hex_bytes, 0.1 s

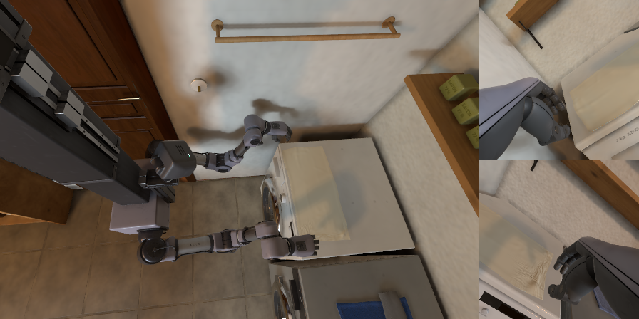R 321 959 63, 38 92 5, 92 -38 10, 29, tips 15 25 124, 22 69 125, 5 69 125, -13 69 122, -33 70 110. L 267 959 557, 39 92 4, -92 39 -10, 29, tips 15 -25 124, 22 -69 125, 5 -69 125, -13 -69 122, -33 -70 109. Base. Camera 1896, 4 91 42, 100 -4 0

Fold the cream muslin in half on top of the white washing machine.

7FC7CF86871F7FB80CA728008008008008008008008008008008008007F780C80085482E8658E180580FA8B8008008008008008008007F28008008008007F37F7800800800800
